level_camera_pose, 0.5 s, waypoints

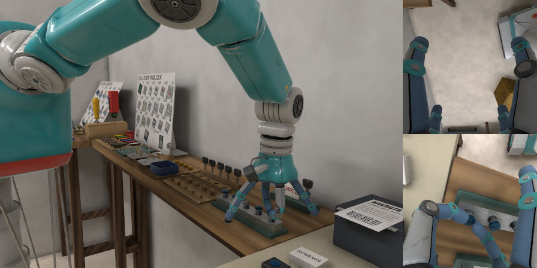R 133 264 598, -2 100 5, -10 -5 99, 11, tips 0 -12 110, 80 0 120, 0 13 112, -87 0 116. L -713 58 1272, 0 100 0, 96 0 -26, 126, tips 0 73 123, 73 0 123, 0 -73 123, -73 0 123. Base. Camera 294, 0 18 98, 100 0 0
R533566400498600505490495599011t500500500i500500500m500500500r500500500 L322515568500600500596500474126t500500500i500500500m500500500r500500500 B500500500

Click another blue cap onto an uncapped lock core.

R533565399497600505490495599020t500494500i503500499m500506500r499500499 L322514568i500500499
